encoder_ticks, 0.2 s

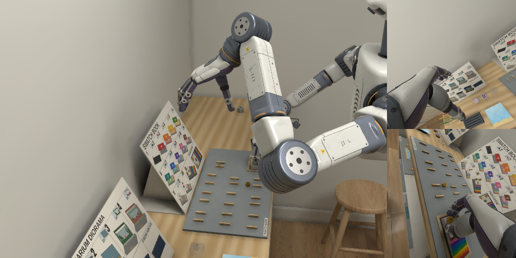R joints 3 76 -41 96 104 -26 -55, 401 -400 50, -1 0 -100, 71 70 -1, 21, tips 15 29 124, 24 65 125, 6 65 125, -10 40 66, -21 39 60. L joints 81 45 -36 111 65 -115 46, 518 247 549, 0 0 -100, -100 0 0, 96, tips 15 12 123, 21 -106 124, 4 -106 125, -13 -107 122, -28 -104 102. Torso joints 833. Base. Camera 329 1364 1015, 18 -89 -42, -98 -19 -2
2078,2907,1578,3143,3231,1755,1425,21,15,29,124,24,65,125,6,65,125,-10,40,66,-21,39,60,2968,2565,1636,3316,2791,739,2566,96,15,12,123,21,-106,124,4,-106,125,-13,-107,122,-28,-104,102,833,0,0,2048

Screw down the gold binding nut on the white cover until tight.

2125,2848,1618,3056,3307,1526,1132,21,15,29,124,24,65,125,6,64,125,-10,39,66,-21,39,60,2968,2564,1636,3315,2791,740,2565,96,15,12,123,21,-106,124,4,-106,125,-13,-107,122,-28,-104,102,832,0,0,2048
